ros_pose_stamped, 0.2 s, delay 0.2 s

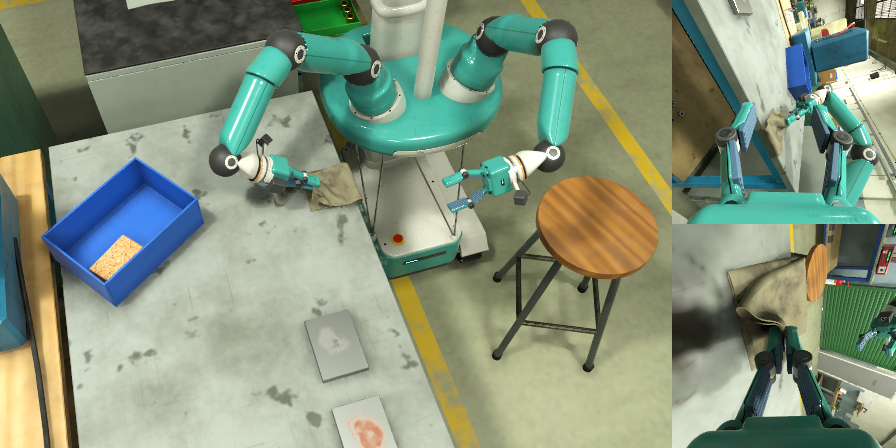R 389 -425 904, 8 82 -56, 6 56 83, 3. L 577 -161 1000, 4 -98 -17, -34 -17 92, 60. Camera 1357 -680 2222, -53 17 -83, 30 96 1
right_pose: {position: {x: 0.3885, y: -0.4253, z: 0.9036}, orientation: {x: 0.048, y: 0.882, z: 0.468, w: 0.022}}
right_gripper: {position: 0.0028}
left_pose: {position: {x: 0.5769, y: -0.1606, z: 0.9996}, orientation: {x: 0.755, y: -0.121, z: 0.128, w: 0.631}}
left_gripper: {position: 0.0596}

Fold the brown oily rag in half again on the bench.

right_pose: {position: {x: 0.3895, y: -0.4322, z: 0.8870}, orientation: {x: 0.042, y: 0.879, z: 0.474, w: 0.020}}
right_gripper: {position: 0.0055}
left_pose: {position: {x: 0.5769, y: -0.1605, z: 0.9998}, orientation: {x: 0.755, y: -0.121, z: 0.128, w: 0.632}}
